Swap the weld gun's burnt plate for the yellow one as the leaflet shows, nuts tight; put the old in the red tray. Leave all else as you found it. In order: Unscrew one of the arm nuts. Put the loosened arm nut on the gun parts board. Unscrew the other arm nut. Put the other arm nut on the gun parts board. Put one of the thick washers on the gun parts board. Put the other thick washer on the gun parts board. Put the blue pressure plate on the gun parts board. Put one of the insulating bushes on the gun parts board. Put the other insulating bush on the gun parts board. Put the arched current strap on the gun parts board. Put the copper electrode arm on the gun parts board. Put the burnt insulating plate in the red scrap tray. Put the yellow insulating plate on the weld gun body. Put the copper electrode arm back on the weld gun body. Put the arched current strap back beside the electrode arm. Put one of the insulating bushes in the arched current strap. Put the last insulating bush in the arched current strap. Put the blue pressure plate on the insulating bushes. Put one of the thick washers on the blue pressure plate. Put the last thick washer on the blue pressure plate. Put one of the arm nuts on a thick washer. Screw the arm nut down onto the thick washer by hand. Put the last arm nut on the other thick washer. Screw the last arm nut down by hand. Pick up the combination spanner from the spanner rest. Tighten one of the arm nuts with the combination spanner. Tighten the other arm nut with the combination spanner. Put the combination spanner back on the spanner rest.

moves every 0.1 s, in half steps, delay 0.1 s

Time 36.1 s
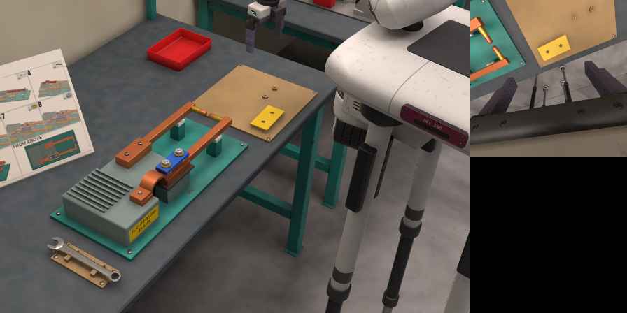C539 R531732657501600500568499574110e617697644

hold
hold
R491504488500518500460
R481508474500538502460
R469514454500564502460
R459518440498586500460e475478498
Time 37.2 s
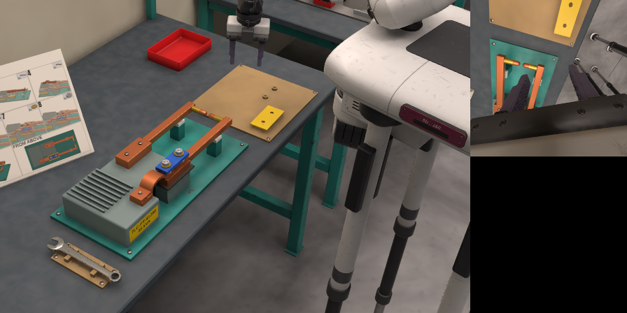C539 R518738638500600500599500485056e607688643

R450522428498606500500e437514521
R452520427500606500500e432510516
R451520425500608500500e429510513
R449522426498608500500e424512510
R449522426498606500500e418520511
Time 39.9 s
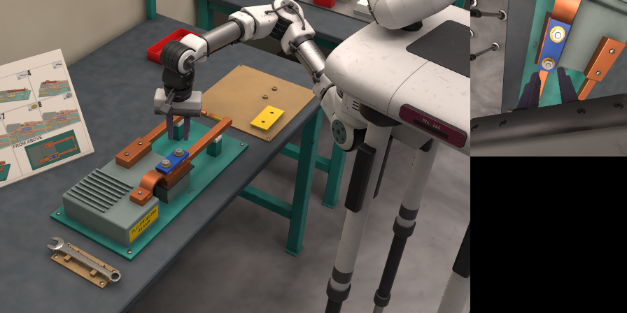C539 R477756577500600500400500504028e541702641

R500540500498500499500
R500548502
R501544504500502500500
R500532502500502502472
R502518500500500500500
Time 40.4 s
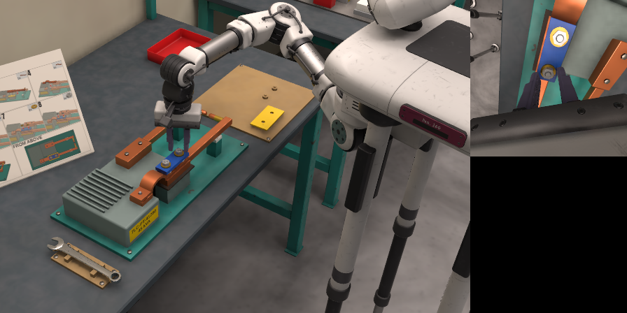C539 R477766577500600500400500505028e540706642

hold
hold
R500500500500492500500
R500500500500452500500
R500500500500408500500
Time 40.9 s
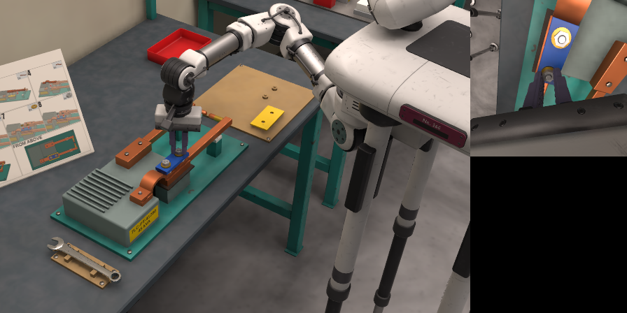C539 R477768577500600500400500500016e540707642

R500500500500382500500e492538508
R500500500500376502500
R500500500500376502500
R500500500500378500500
R500500500500378500500
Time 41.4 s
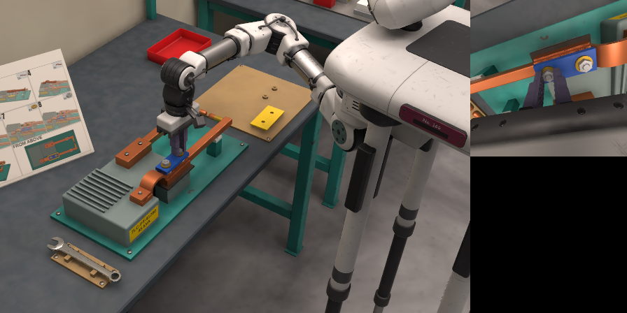C539 R477768577500600500450500414016e538715643

R500500500500378500500
R500500500498378500500
R500500500498378500500e495534503
R500500500498376500500e499516502
R500500500498376500500e505496503
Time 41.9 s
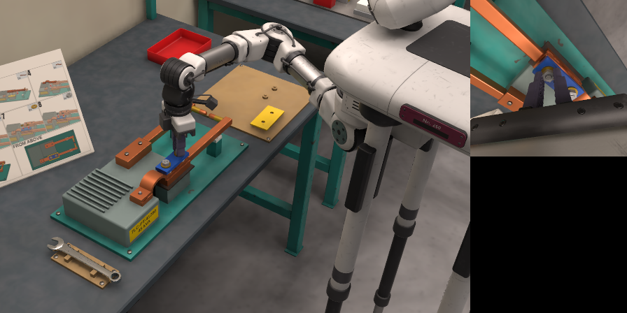C539 R477768577500600500553500415016e536722644

R500500502500378502500
R500500502500378502500
R500500502500378500500e502496501
R500500502500378500500e504486501
R500500502500378500500
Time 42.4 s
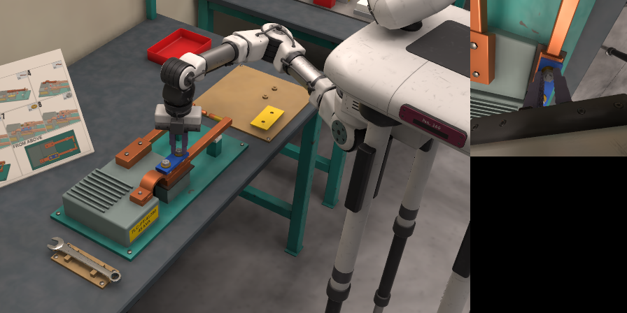C539 R477767577500600500600500508016e536722644

R500500502500378500500
R500500500500378500500e502496501
R500500500500378500500e504488501
R500500502499378502500
R500500502499376502500
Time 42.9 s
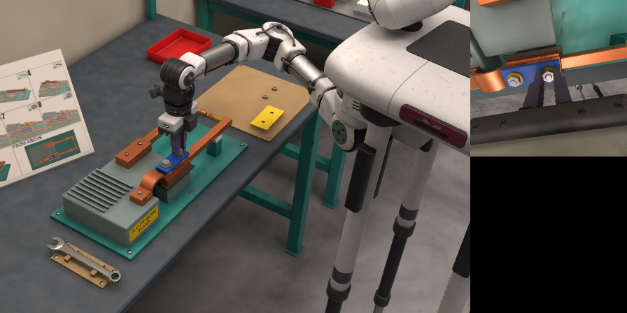C539 R477767577501600500539500592016e536721644

R500500500500376500500
R500500500500386500510
R500502500500426500508
hold
hold
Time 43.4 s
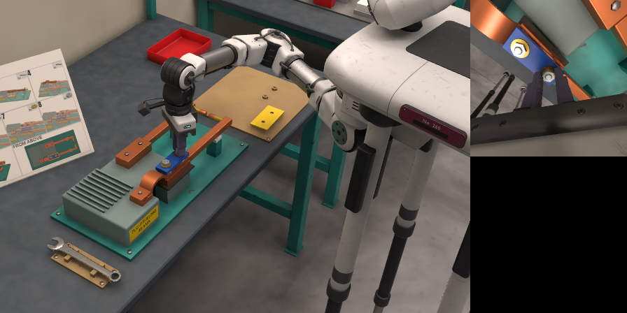C539 R477767577500600500454501589026e535727644

R500500500500508500500
R500498500500548500500e511460502
R500498500500592500500e514438499
R500498500500618500500
R500500500500622500500
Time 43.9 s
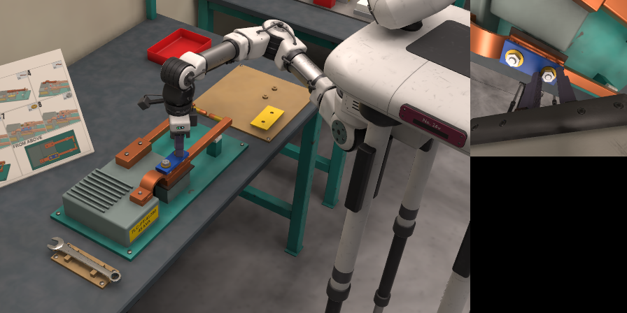C539 R477767577500600500495500600024e537720644

R498500500500622500500
R500500500500622500500
R500500500500624498500e506482499
R500500500500624498500
R500500500500622500500e505480497
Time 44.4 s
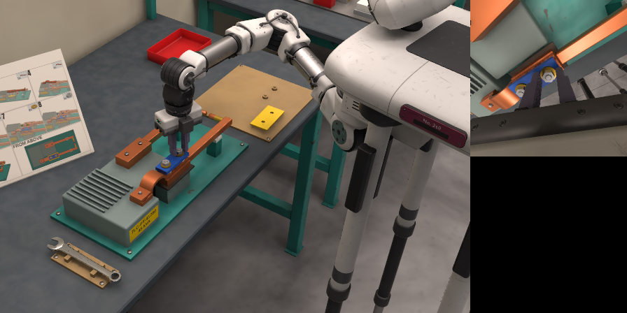C539 R477768577501600500587500550024e539712643

R500498500500622500500
R500500500500622500500
R498500500500622500500e507476496
R500500500500622500500e506486499
R500500500500622500500e501506504
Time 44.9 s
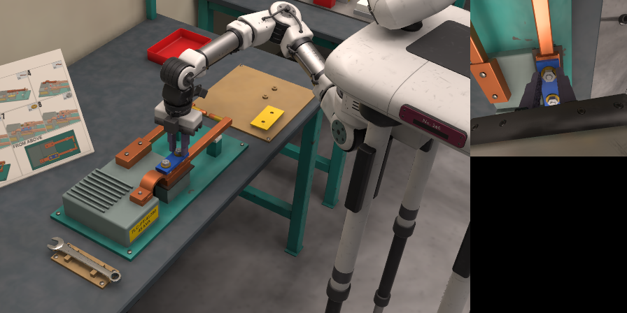C539 R477768577500600500585500447024e540706642

R500500500500622500500
R500500500500622500500e499510502
R500500500500624500500e500504502
R500500500500624498500e500500500
R500500500500622498500e500498500
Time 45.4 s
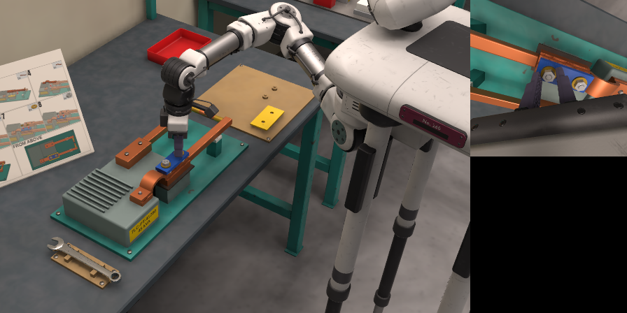C539 R477768577500600500491500400024e540706642

R500500500500622500500e502496500
R500500500500622500500e498504500
R500500500500622500500e500500500
R500500500500622498500e498504500
R500500500500614498476e498506500
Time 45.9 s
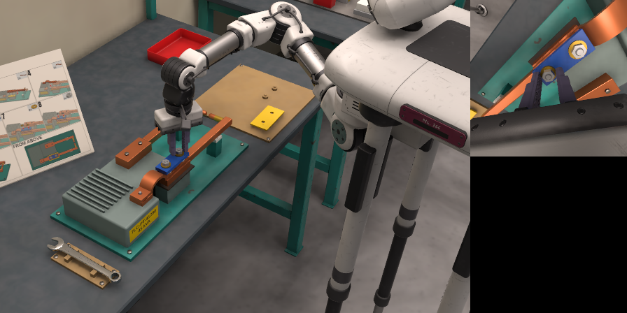C539 R477768577500600500408500461024e540706642

R500500500500574500500
R500500500500530500500
hold
hold
hold
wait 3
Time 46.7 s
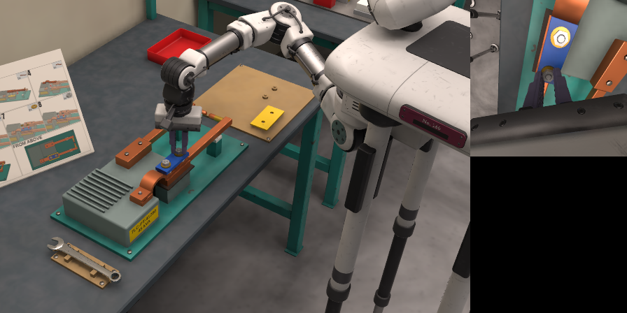C539 R477768577500600500400500504016e540706642

R500500500500452500500
R500500500500404500500
R500500500500380500500e490540509
R500500500500378500500
R500500500500376502500
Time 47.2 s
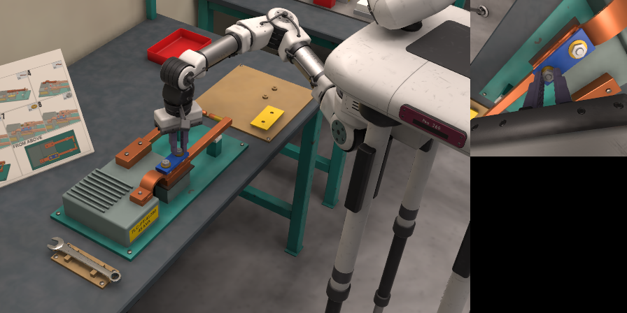C539 R477767577500600500418500443016e539711643

R500500500500378502500
R502500500500378500500
R502500500500378500500
R502500500500376500500e492534502
R502500500498376500500
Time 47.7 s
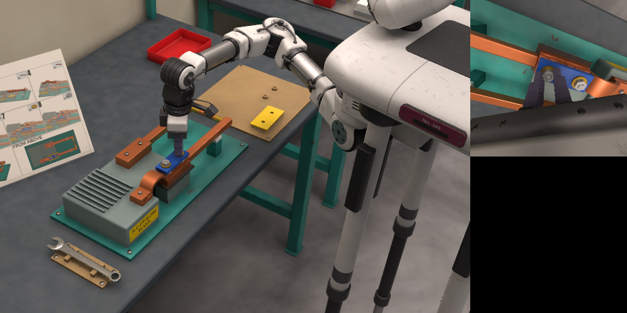C539 R477767577500600500512500401016e537718644

R502500501498378500500
R502500501500378500500e505494503
R500500502500378500500
R500500502500378500500
R500500502500378500500e500500500
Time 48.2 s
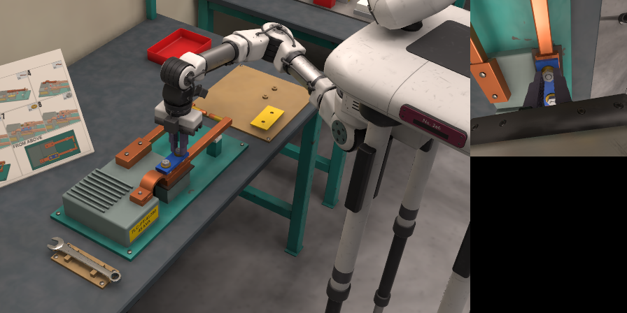C539 R477767577500600500594500465016e536722644

R500500502500378502500e506482501
R500500502500378502500
R500500502500378500500
R500500502500378500500e502494501
R500500502500378500500e504484501
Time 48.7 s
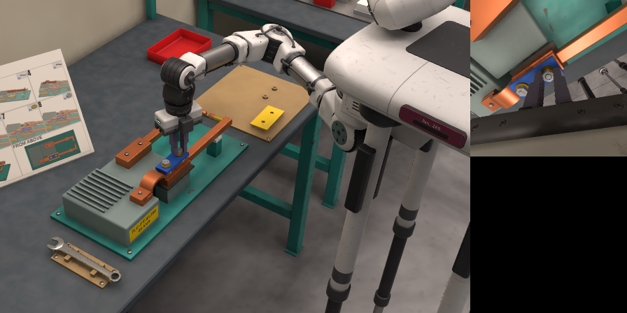C539 R477767577500600500574500567016e536723644

R500500502500376502500
R500500502500376502500
R500500500500378500500
R500500500500386500510
R500500500500426500508
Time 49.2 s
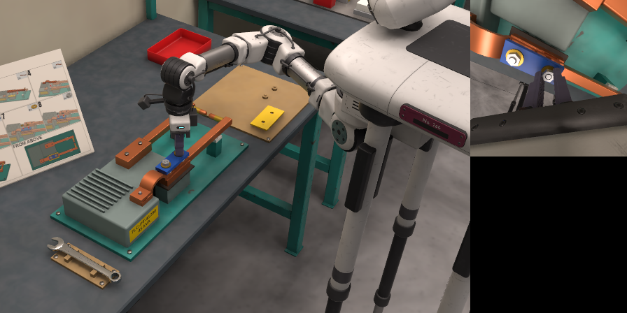C539 R477767577500600500475500597016e536724644

R500500500500470500500
hold
R500500500500508500500
R500500500500550500500e509474502
R500500500500594500500e514442499
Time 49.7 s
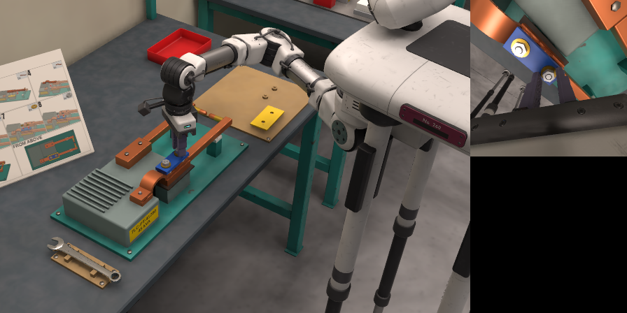C539 R477767577500600500458500591024e535726644

R500500500500618500500
R500500500500622500500
R498500500500622500500
R498498500500622500500
R500498500500622500500e506482499
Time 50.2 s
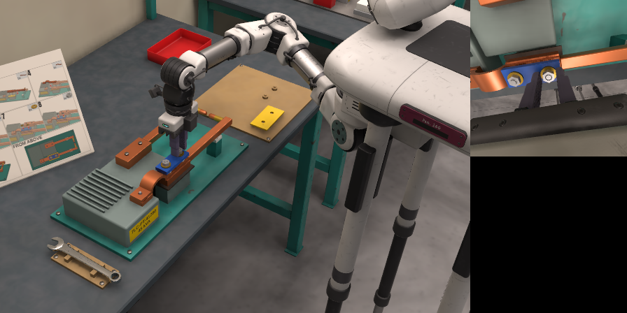C539 R477767577500600500557500582024e538714643

R500500500498622500500
R500500500498622500500
R500500500500624500500
R500500500500622498500
R500500500500622498500e505480495
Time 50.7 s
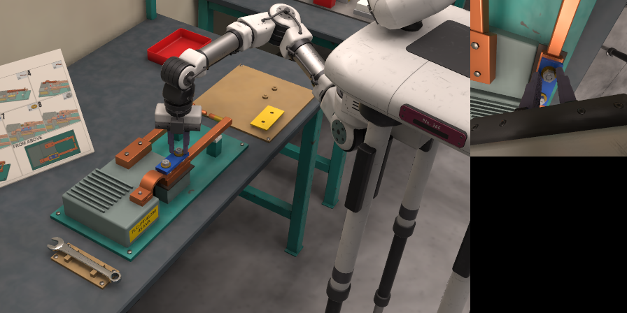C539 R477767577500600500599500487024e540708642

R500500500500622500500e500500500
R500500500500622500500e499512504
R500500500500622500500e500502502
R500500500500624500500e499508502
R500500500500622500500
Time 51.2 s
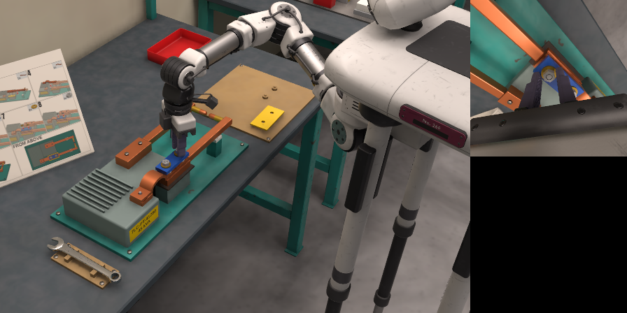C539 R477767578500600500534500406024e540706642

R500500500500622500500e500502500
R500500500500622498500e500500500
R500500498500622498500e500494498
R500500500500622500500e498502500
R500500500500624500500
